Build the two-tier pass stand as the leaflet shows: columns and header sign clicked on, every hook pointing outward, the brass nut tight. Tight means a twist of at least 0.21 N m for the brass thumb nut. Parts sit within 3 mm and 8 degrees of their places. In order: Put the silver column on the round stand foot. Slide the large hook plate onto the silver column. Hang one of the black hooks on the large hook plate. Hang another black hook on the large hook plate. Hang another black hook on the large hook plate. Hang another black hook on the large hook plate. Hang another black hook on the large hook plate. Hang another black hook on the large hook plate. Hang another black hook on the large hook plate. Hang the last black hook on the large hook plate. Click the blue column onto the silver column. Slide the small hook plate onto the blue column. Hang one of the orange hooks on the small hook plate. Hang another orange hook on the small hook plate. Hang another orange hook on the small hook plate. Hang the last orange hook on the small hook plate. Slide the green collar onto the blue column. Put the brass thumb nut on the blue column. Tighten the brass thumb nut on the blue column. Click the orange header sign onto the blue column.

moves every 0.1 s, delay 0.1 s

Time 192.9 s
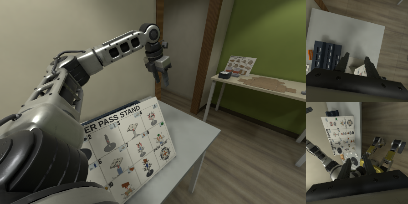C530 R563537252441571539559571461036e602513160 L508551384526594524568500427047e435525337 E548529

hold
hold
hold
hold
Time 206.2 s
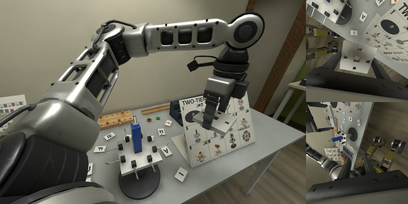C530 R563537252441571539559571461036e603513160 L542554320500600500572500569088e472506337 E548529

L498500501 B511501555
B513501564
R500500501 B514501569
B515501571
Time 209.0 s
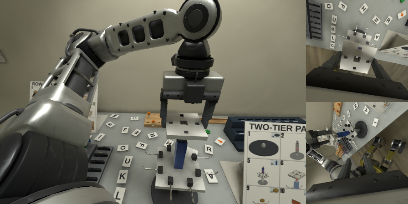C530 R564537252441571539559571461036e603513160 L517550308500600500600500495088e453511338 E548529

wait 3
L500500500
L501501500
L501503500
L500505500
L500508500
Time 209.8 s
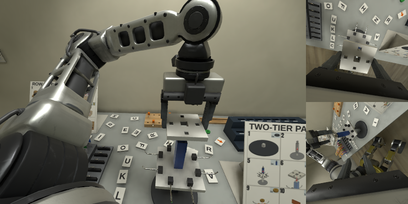C530 R563537252441571539559571461036e603513160 L517551308500600500600500495088e453511338 E548529

L500511500
L500511500
L500510500
L500507500
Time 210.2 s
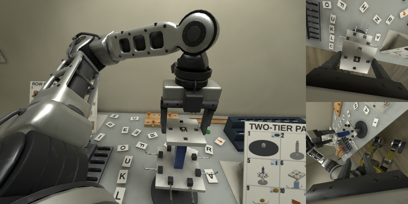C530 R563537252441571539559571461036e603513160 L517555308500600500600500495088e453513339 E548529

L500504500
hold
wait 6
L500500500
L500502500
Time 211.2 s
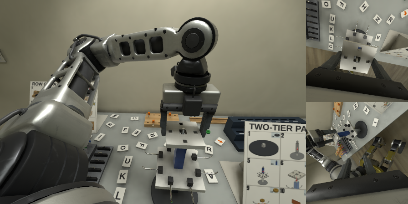C530 R564537252441571539559571461036e603513160 L517557308500600500600500495088e453513339 E548529

L500505500
L500506500
L500504500
hold
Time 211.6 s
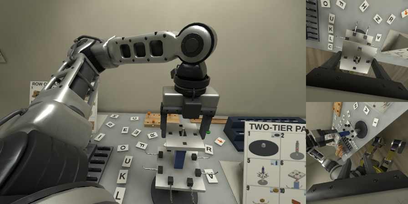C530 R564537252441571539559571461036e603513160 L517559308500600500600500495088e453514340 E548529

hold
hold
L500503500
L500506500
L500505500
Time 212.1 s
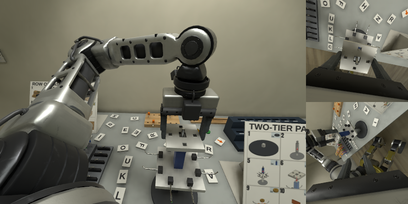C530 R564537252441571539559571461036e603513160 L517560308500600500600500495088e453515340 E548529

hold
hold
L500501500500500500514
L500501500500500500512
hold
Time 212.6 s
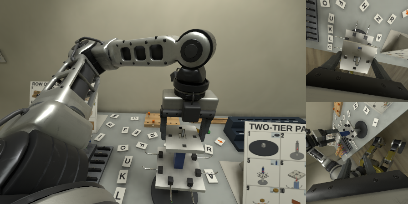C530 R564537252441571539559571461036e603513160 L517561308500600500600500495096e453515340 E548529

hold
hold
hold
L500495500
L500488500
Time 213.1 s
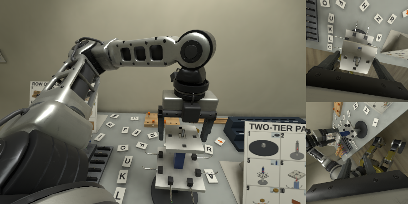C530 R564537252441571539559571461036e603513160 L517561308500600500600500495100e453515340 E548529

L500481500
L500477500
L500479500
L500486500
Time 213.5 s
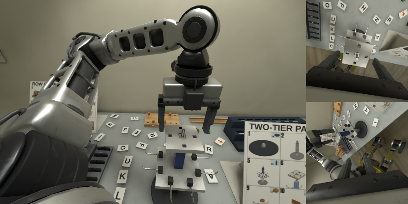C530 R564537252441571539559571461036e603513160 L517552308500600500600500495100e453512339 E548529

L500493500
hold
hold
hold
L507499505499505498460e501498499
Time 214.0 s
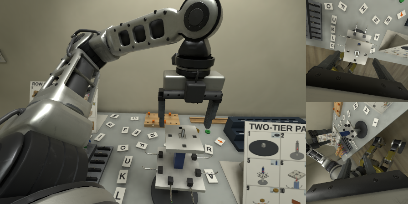C530 R564537252441571539559571461036e603513160 L517549308500600500600500495100e453511339 E548529

L515497511498512497460
L526495520498521495460
L535495528498528493463
L539499536500532492500
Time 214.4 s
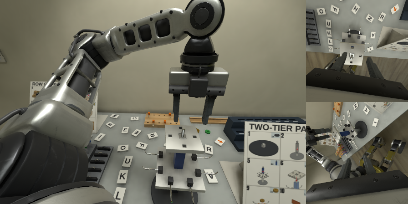C530 R564537252441571539559571461036e603513160 L523548313504600497597495478060e456512339 E548529

L537504540502534491500
L533512543505534492500e513510503
L528520546508533493500
L523525547510531494500
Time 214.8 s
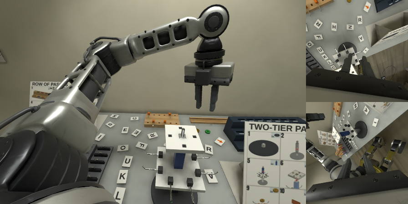C530 R563537252441571539559571461036e603513160 L539550330514599495574486434027e463516341 E548529

L518528548512531495500
L513530549514531497500
L509531549515530499500
L505531550516531502500e503509501
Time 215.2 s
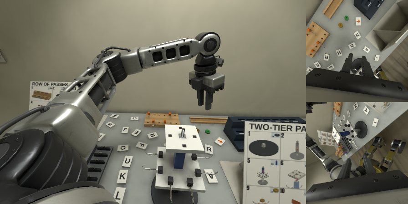C530 R564537252441571539559571461036e603513160 L547562351519598503536496407027e466523342 E548529

L501530551517531504500
L496529551518532506500
L492530551518533508500
L489529551518533510500
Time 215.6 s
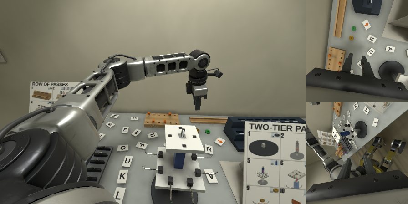C530 R564537252441571539559571461036e603513160 L547575372518597517489519402027e468527343 E548529

L486528551519533513500
L483529550519534515500
L481530548518534517500e502508500
L479531546518533520500
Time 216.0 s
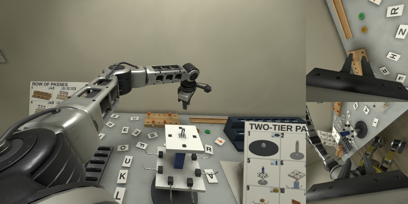C530 R563537252441571539559571461036e603513160 L541587394513593534440535428027e469533343 E548529

L478531543517532521500
L477531540516532523500
L478530538515530523500
L482528530512525520500
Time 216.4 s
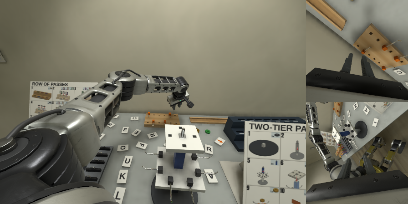C530 R564537252441571539559571461036e603513160 L532601412506586551406522474027e471538343 E548529

L486526522509518515500
L493520512505510508500
L497514504502504503500
L500507501501501501500
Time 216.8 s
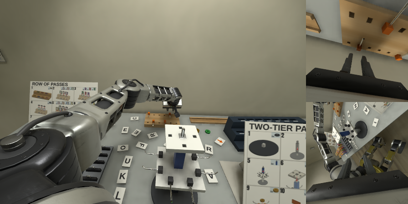C530 R564537252441571539559571461036e603513160 L526611422503579561400501503027e475544342 E548529

hold
hold
hold
hold
L500503500
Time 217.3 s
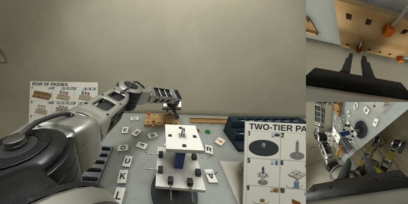C530 R564537252441571539559571461036e603513160 L526613423502579561400500504027e475545342 E548529

L500506500
L500510499
L500512499
L500511500500501500500
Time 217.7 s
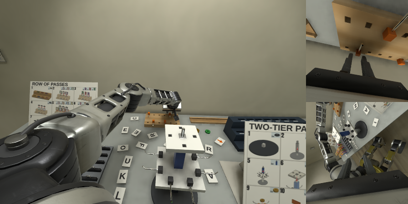C530 R564537252441571539559571461036e603513160 L526616422502579561400500504027e476547342 E548529

L501508500
L500504500
hold
hold
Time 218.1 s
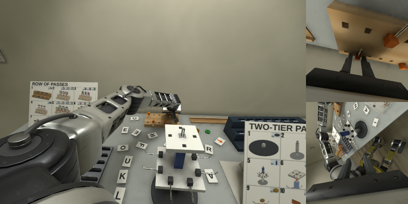C530 R563537252441571539559571461036e603513160 L526619422503579561400500505027e477549341 E548529

hold
L500500500500500500474
hold
hold
hold
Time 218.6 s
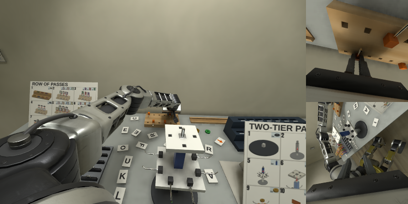C530 R564537252441571539559571461036e603513160 L526619422503579561400500505013e477549341 E548529

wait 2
L500495500
L500488499500499500500
L499478498499498500500e494484503
L499469496498495499500e494479504
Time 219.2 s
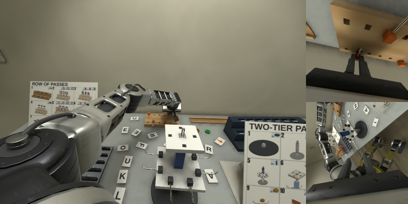C530 R564537252441571539559571461036e603513160 L526616422502579561400500504013e476548342 E548529

L498461489497490499500
L497458482495485498500
L498457474494481498500
L499458467494478498500
